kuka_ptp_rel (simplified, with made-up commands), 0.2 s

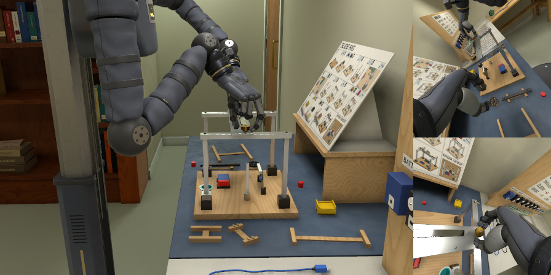R joints 1 12 -43 133 -28 -113 60, 362 -117 1075, 0 0 -100, 86 -50 0, 32, tips 15 23 124, 24 70 126, 6 69 125, -10 40 63, -22 40 56. L joints 81 77 -122 112 131 -31 -88, 358 261 1042, 2 -14 -99, -14 98 -14, 33, tips 15 -23 124, 23 -70 125, 6 -71 125, -10 -40 66, -22 -39 59. Torso joints 933. Base. Camera 251 -1112 1362, 1 95 -30, 100 -2 -2

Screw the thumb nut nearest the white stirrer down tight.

R: PTP_REL {A1 0.38, A2 0.60, A3 0.14, A4 1.11, A5 1.32, A6 0.15, A7 -1.71}
R: GRIP(31.6)
R: SET_ring({ring_x 0.0, ring_y 0.0, ring_z 1.2})
R: SET_little({little_x -0.1, little_y -0.1, little_z 1.5})
